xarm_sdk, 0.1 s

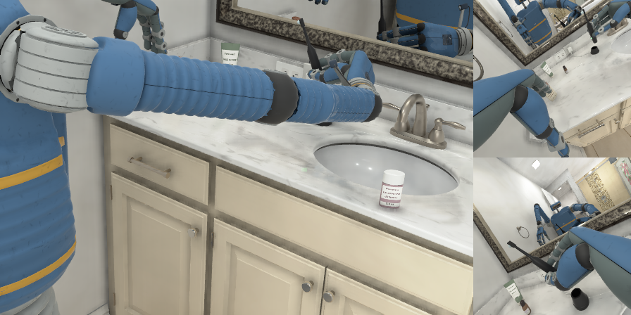R 1031 -196 172, 24 92 -31, 94 -14 32, 21, tips 26 50 198, 37 97 199, 7 98 199, -22 94 194. L 698 196 198, 0 0 -100, -100 0 0, 154, tips 26 17 196, 37 -167 198, 7 -168 200, -22 -169 194. Camera -672 -1168 825, 73 53 -44, 61 -79 5
right.set_servo_cartesian([1030.8, -196.0, 171.9, 134.0, -63.6, 124.3])
right.set_gripper_position(118)
right.move_thumb(26.2, 50.4, 197.6)
right.move_index(37.0, 97.2, 199.3)
right.move_middle(6.7, 98.0, 199.1)
right.move_ring(-22.0, 94.3, 193.6)
left.set_servo_cartesian([698.0, 195.5, 197.8, 179.9, 0.1, -90.0])
left.set_gripper_position(850)
left.move_thumb(26.4, 17.3, 196.4)
left.move_index(37.1, -167.1, 198.5)
left.move_middle(7.1, -167.7, 199.6)
left.move_ring(-22.1, -168.6, 193.7)

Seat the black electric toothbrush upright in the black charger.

right.set_servo_cartesian([1050.1, -206.1, 165.9, 132.5, -73.1, 116.7])
right.set_gripper_position(36)
right.move_thumb(25.8, 68.8, 192.5)
right.move_index(36.6, 84.7, 195.4)
right.move_middle(7.0, 94.0, 197.5)
right.move_ring(-21.7, 92.5, 192.8)
left.set_servo_cartesian([698.2, 195.4, 197.8, 179.8, 0.1, -90.0])
